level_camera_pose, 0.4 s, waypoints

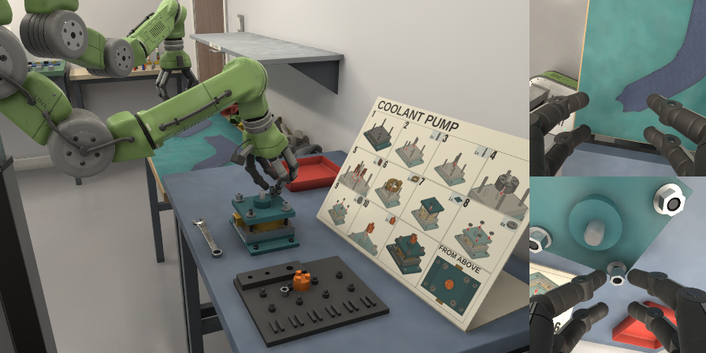R 21 385 911, 23 93 28, -77 0 63, 19, tips 19 -18 146, 18 17 146, -18 17 146, -18 -18 146. L -280 311 1434, 0 100 0, 86 0 51, 55, tips 19 35 146, 18 -36 146, -18 -35 147, -18 35 146. Base. Camera 481, 0 38 93, 100 1 0
R505596478523593528423500563019t500500500i500500500m500500500r500500500 L430578609500600500586500551055t500500500i500500500m500500500r500500500 B500500500

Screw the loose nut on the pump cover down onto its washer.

R502596478491593536403500477019 Li500499500
